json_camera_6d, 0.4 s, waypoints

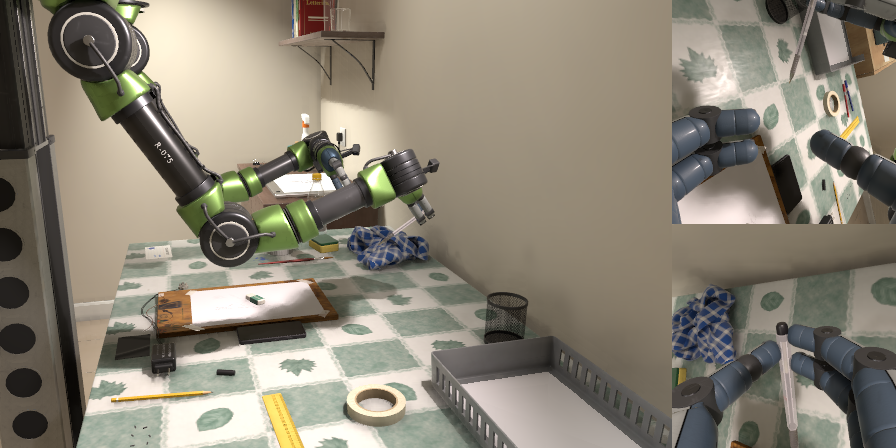R 191 -27 1302, 42 50 75, 42 63 -66, 4, tips 0 -10 145, 12 11 146, -12 10 147. L 36 -74 1402, 44 75 -50, -19 -46 -87, 32, tips 0 26 129, 12 -23 130, -12 -24 130. Camera 552, 0 -97 -26
{"right": {"position": [0.191, -0.027, 1.302], "rotation": [0.803, -0.593, -0.052, 0.421, 0.627, -0.655], "gripper": 0.004, "thumb": [0.000, -0.010, 0.145], "index": [0.012, 0.011, 0.146], "middle": [-0.012, 0.010, 0.147]}, "left": {"position": [0.036, -0.074, 1.402], "rotation": [0.879, -0.472, 0.059, -0.190, -0.461, -0.867], "gripper": 0.032, "thumb": [0.000, 0.026, 0.129], "index": [0.012, -0.023, 0.130], "middle": [-0.012, -0.024, 0.130]}}

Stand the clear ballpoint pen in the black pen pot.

{"right": {"position": [0.316, -0.005, 1.207], "rotation": [0.605, -0.777, -0.173, 0.316, 0.434, -0.843], "gripper": 0.000, "thumb": [0.000, -0.002, 0.142], "index": [0.012, 0.005, 0.144], "middle": [-0.012, 0.003, 0.144]}, "left": {"position": [0.034, -0.078, 1.404], "rotation": [0.881, -0.470, 0.058, -0.190, -0.463, -0.866], "gripper": 0.032, "thumb": [0.000, 0.025, 0.129], "index": [0.012, -0.023, 0.130], "middle": [-0.012, -0.024, 0.130]}}
